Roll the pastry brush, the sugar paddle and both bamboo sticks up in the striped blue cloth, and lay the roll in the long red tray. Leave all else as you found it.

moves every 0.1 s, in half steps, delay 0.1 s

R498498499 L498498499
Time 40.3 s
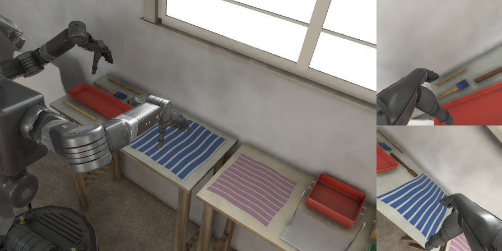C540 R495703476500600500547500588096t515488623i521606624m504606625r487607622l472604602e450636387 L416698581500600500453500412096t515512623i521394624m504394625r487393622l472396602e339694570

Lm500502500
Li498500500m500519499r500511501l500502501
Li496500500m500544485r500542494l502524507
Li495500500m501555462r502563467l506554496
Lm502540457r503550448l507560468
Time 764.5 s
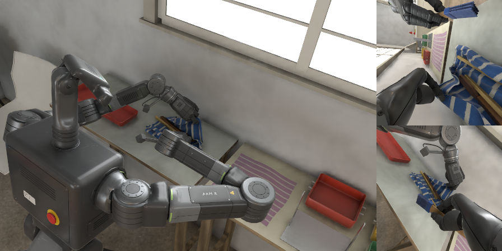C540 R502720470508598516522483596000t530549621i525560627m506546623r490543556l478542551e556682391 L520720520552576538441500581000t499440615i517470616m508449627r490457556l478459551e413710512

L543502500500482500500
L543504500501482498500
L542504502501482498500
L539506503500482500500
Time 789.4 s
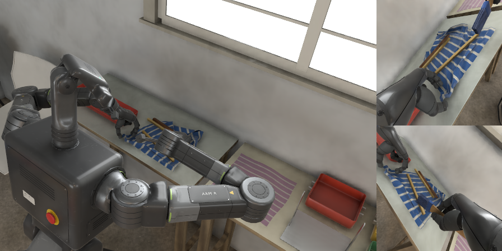C540 R502720471508598516522483596000t530549621i524559627m505545623r490543556l478542551e556682391 L451738514494599492414490450040t515481624i524426625m506426625r490459566l479460559e355702516

L500472500
L499466502
L501458503
L504452505500502500500
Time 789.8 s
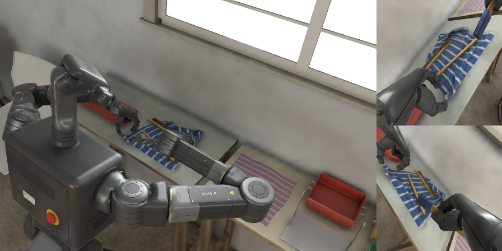C540 R502720471508598516522483596000t530549621i524559627m506545623r490543556l478542551e556682391 L451733514494599492414491450040t515481624i524426625m506426625r490459566l479460559e356699517

L517452511502510496500
L529458518504518493500
L539468525506524492500
L546474529506526492500
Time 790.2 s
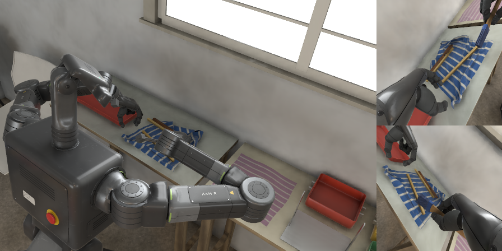C540 R502720471508598516522483596000t530549621i524559627m506545623r490543556l478542551e556682391 L455724517496600494410494457040t515481624i524426625m506426625r490459566l479460559e359697519

L549478528507526490500
L550478529507526490500
L549480528507524490500
L549482528507524490500
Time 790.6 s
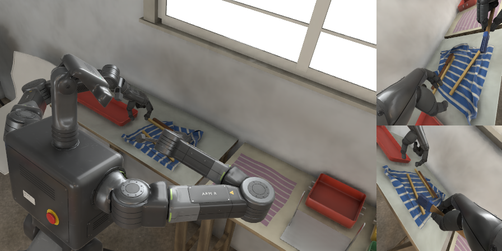C540 R502720471508598516522483596000t530549621i524559627m506545623r490543556l478542551e556682391 L465720523501600499403501474040t515481624i524426625m506426625r490459566l479460559e365697521

L547492527507524490500
L549500528509524491500
L549510528511524492500
L549514526510522494500
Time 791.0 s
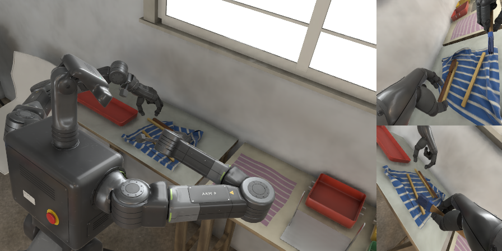C540 R502720471508598516522483596000t530549621i524559627m506545623r490543556l478542551e556682391 L475719529507600503401507491040t515481624i524426625m506426625r490459566l479460559e373698522

L549516526510522494500
L549516526510522494500
L547516527510522494500e541502499
L543516525510520494500
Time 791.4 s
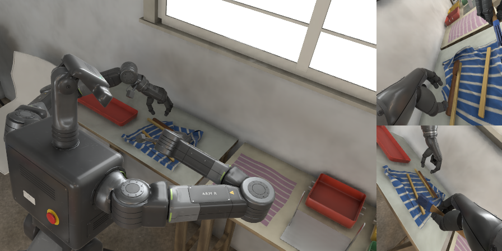C540 R502720471508598516522483596000t530549621i524559627m506545623r490543556l478542551e556682391 L485723535511599509401511507040t515481624i524426625m506426625r490459566l479460559e381700522

L536512521510516494500
L530510516506514497500
L521506511505510498500
L514502507504506497500
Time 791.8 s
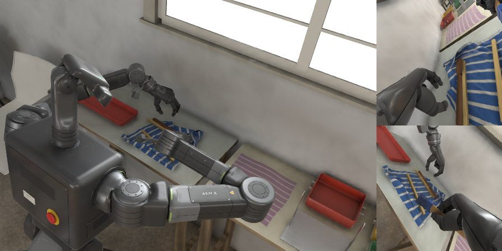C540 R502720471508598516522483596000t530549621i524559627m506545623r490543556l478542551e556682391 L492726540515598512403513519040t515481624i524426625m506426625r490459566l479460559e388700522

L508500502
hold
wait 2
L496500498500502500500t500504500i500496500m500496500
L498500499499504502500
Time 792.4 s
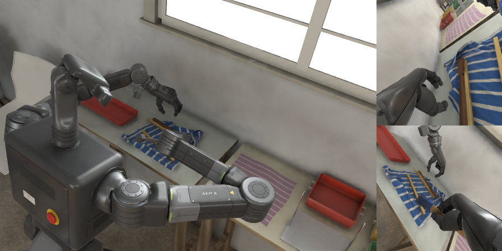C540 R502720470508598516522483596000t530549621i524559627m506545623r490543556l478542551e556681391 L494726541516598513403513520040t515481624i524426625m506426625r490459566l479460559e391700522

L499504497499506502500
L499504497499506502500
L499508497498508504500i500499500
L501508498498510504500
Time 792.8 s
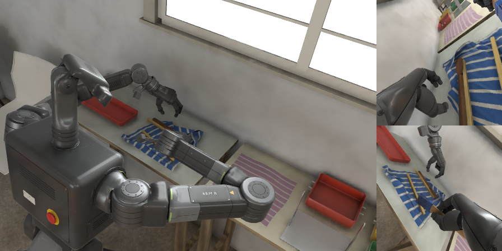C540 R502720471508598516522483596000t530549621i524559627m506545623r490543556l478542551e556681391 L494727540516598512404512524047t515484624i524422625m506422625r490459566l479460559e391700521

L501510498500512504500
L499512497499512506500
L499512497497512505500
L501512498497514505500
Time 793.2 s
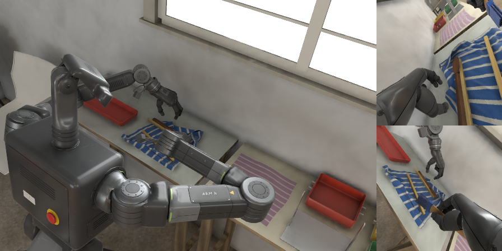C540 R502720471508598516522483596000t530549621i524559627m506545623r490543556l478542551e556682391 L494730540513599510405510531048t515485624i524422625m506422625r490459566l479460559e394700521

L501512498497514505500
L500512500497512505500
L500512500497512505500
L501514498499512506500
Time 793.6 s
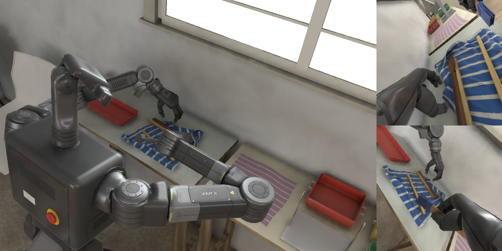C540 R502720471508598516522483596000t530549621i524559627m506545623r490543556l478542551e556681391 L494733540510599507408507539048t515485624i524422625m506422625r490459566l479460559e398700521

L499516497
L499520497499504502500
L498520499
L498516499
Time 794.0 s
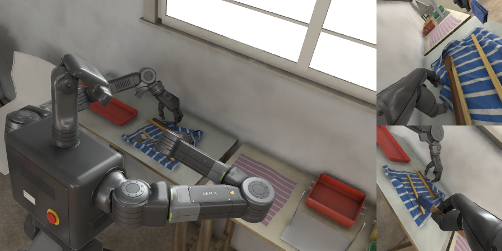C540 R502720470508598516522483596000t530549621i524559627m506545623r490543556l478542551e556681391 L494736540508600505410505544048t515485624i524422625m506422625r490459566l479460559e401701520

L498512499
L498508499
L499502497
hold
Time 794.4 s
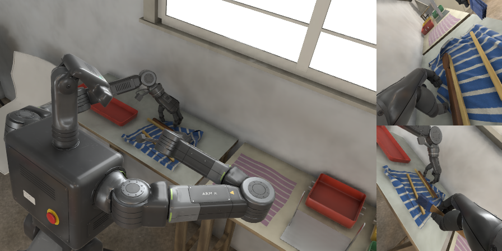C540 R502720470508598516522483596000t530549621i524559627m506545623r490543556l478542551e556681391 L494739540508600505410505544048t515485624i524422625m506422625r490459566l479460559e401702519

hold
L498500499
hold
hold
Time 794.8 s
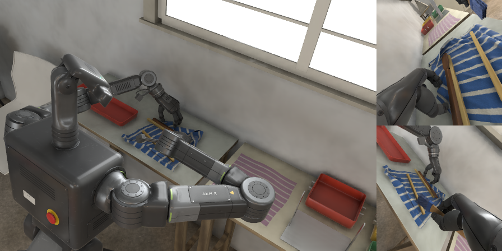C540 R502720470508598516522483596000t530549621i524559627m506545623r490543556l478542551e556682391 L494739540508600505410505544048t515485624i524422625m506422625r490459566l479460559e401702519

Lt500495500i500505500m500505500
hold
Li500505500m500505500
Lt500495500i500505500m500505500
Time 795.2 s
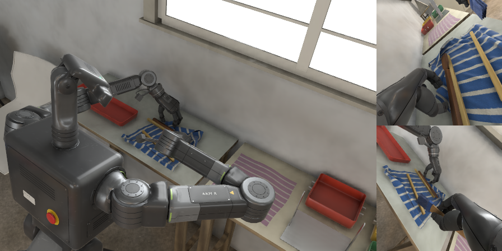C540 R502720470508598516522483596000t530549621i524559627m506545623r490543556l478542551e556682391 L494739540507600505410505544042t515483624i524426625m506426625r490459566l479460559e401702519

Li500505500m500505500
Lt501495500i500505500m500505500
Ri494472487m500496497 Lt501495500i500505500m500505500
Lt501495500i500505500m500505500
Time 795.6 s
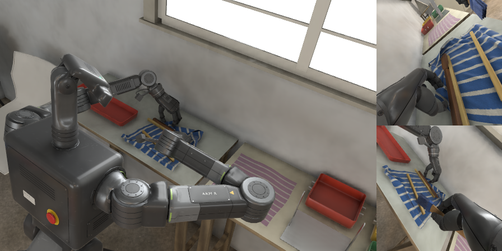C540 R502720470508598516522483596000t530549621i524559627m506545623r490543556l478542551e556682391 L494739540507600505410504544034t514480625i524432625m506432625r490459566l479460559e401702519

Lt500494500i500505500m500505500
Rm499494496 Lt500494500i500505500m500505500
Lt500493500i500505500m500505500
Lt500493500i500505500m500505500
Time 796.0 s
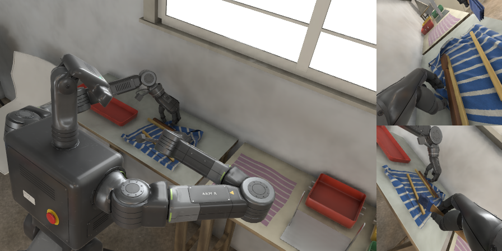C540 R502720470508598516522483596000t530549620i524559627m507545622r490543556l478542551e556682391 L494739540507600505410504544023t514476625i524438625m506438625r490459566l479460559e401702519

Lt501493500i500505500m500505500
Lt501492499i500506500m500505500
Lt501492499i500506500m500505500
L498498499t500493500i500506500m500505500
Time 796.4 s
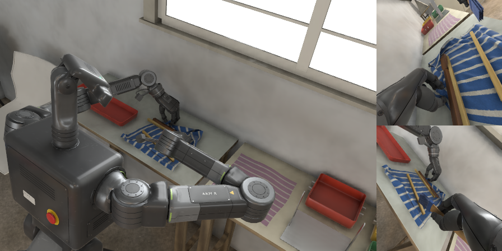C540 R502720470508598516522483596000t530549620i524559627m507544622r490543556l478542551e556682391 L494739540508600505410505544010t515469625i524444626m506445625r490459566l479460559e401702519

L497494501t500495500i500506499m500505500
L496490503t500495500i500507499m500505500
L497486505t500494500m500505500
L496486507t500494500
